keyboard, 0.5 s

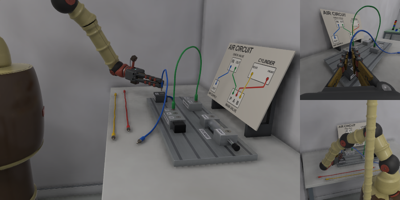R 43 249 1121, 80 14 -58, -59 -2 -81, 11. Camera 1138, 0 29 96, 100 0 0

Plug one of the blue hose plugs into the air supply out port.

> x11
